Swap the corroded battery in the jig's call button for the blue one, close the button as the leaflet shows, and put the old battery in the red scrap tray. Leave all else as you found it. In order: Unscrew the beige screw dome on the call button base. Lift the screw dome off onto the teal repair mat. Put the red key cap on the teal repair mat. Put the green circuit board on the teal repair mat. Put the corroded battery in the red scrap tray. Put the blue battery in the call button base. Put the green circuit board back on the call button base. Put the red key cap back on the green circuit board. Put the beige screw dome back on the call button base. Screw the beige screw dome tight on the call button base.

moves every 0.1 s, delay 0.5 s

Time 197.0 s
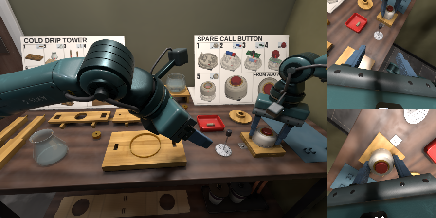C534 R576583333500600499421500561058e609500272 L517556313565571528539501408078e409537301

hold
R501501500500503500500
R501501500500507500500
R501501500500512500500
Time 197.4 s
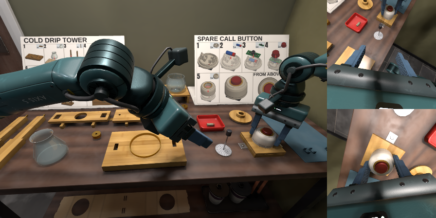C534 R576583333499600499432500574058e609500272 L517556313565571528539501408078e409537301

R501501500500515499500
R501501500500516499500e501500500
R501501500500517500500e505505500
R501501500500517500500
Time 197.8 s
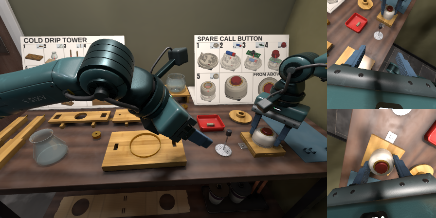C534 R576583333499600499436500577058e609499272 L517556313565571528539501408078e409537301

R501501500500517500500
R501501500500516499500
R501501500500516499500e498498501
R501501500500513500500
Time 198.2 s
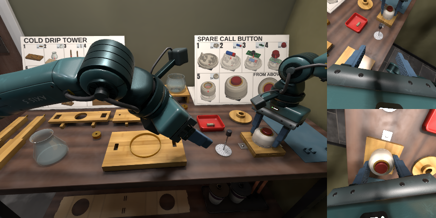C534 R576583333499600499455500589058e609499272 L517556313565571528539501408078e409537301

R501501500500510500500e502503500
hold
hold
hold
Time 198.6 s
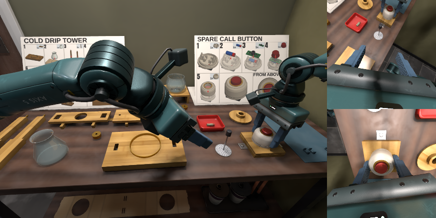C534 R576583333499600499478500598058e608498273 L517556313565571528539501408078e409537301

hold
R501501500500504500500
R501501500500508500500
R501501500500512500500
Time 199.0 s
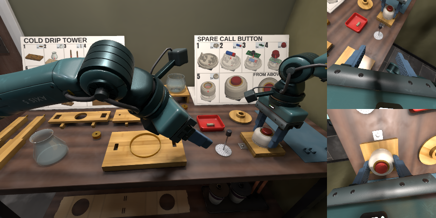C534 R576583333499600499487500599058e609499272 L517556313565571528539501408078e409537301

R500501501500514499500e501502501
R500501500500516499500e504506501
R500501500500517500500
R500501500500517500500
R500501500500516500500
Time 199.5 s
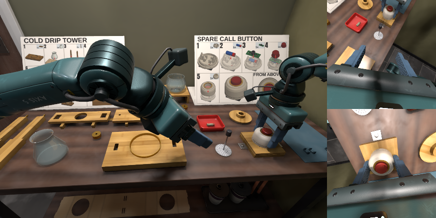C534 R576583333499600500497500600058e608498272 L517556313565571528539501408078e409537301

R500501500500516500500
R500501500500516500500
R500501500500514500500
R500501500500510500500
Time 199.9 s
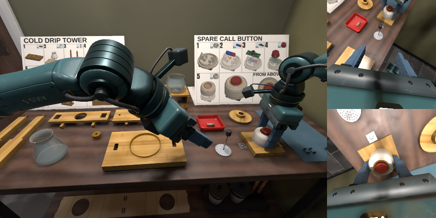C534 R575583334499600500521500598058e608499272 L517556313565571528539501408078e409537301

hold
hold
R500500500
R500500500500500500515
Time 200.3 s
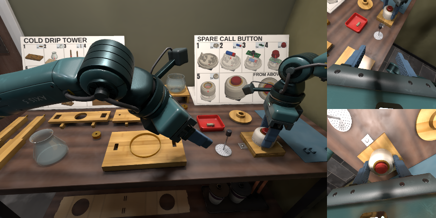C534 R576583334499600500542500591058e607497272 L517556313565571528539501408078e409537301

R501500500500500500514
hold
hold
R499499500500498500500
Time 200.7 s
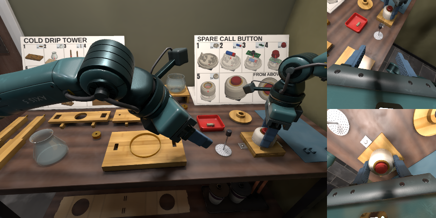C534 R576583334499600500546500589058e606497272 L517556313565571528539501408078e409537301

R499500500500490500500
R500500500500479500500e507508500
R500501500500465500500
R500500500500455500500
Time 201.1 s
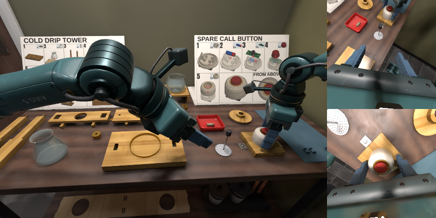C534 R576583334499600500546500589072e607497272 L517556313565571528539501408078e409537301

R500499500500451500500
R500499500500450500500
R500500501500449500500e509513500
R500500500500450500500
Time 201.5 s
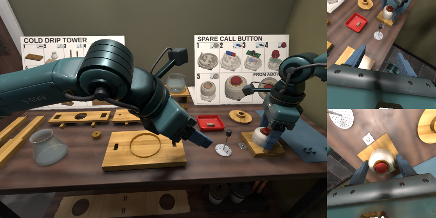C534 R576583333499600500518501598072e609499272 L517556313565571528539501408078e409537301

R500500500500450500500
R500500500500449500500
R500501500500449500500
R500500500500450500500e507510500
